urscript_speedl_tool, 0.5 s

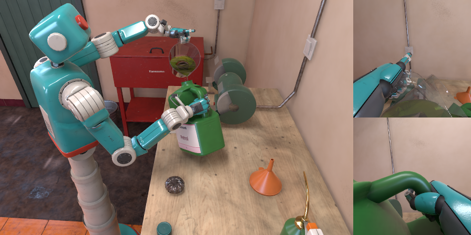R 104 500 783, 45 21 87, 81 -50 -30, 0, tips 24 43 67, 13 23 47, 4 22 47, -6 19 44, -14 19 43. L 44 355 948, 50 59 -64, -86 21 -47, 0, tips 42 -63 52, 14 -25 42, 3 -25 40, -8 -25 38, -19 -29 37. Camera 1657, -1 60 80, 100 1 0

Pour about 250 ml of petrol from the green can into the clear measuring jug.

speedl(in_tool([0.000, 0.000, 0.000, 0.00, 0.00, 0.00]), a=5) # right
rq_move(255) # right
set_thumb([0.000, 0.000, 0.000]) # right
set_index([0.000, 0.000, 0.000]) # right
set_middle([0.000, 0.000, 0.000]) # right
set_ring([0.000, 0.000, 0.000]) # right
set_little([0.000, 0.000, 0.000]) # right
speedl(in_tool([0.000, 0.001, 0.000, 0.00, 0.00, 0.00]), a=5) # left
rq_move(255) # left
set_thumb([0.000, 0.000, 0.000]) # left
set_index([0.000, 0.000, 0.000]) # left
set_middle([0.000, 0.000, 0.000]) # left
set_ring([0.000, 0.000, 0.000]) # left
set_little([0.000, 0.000, 0.000]) # left
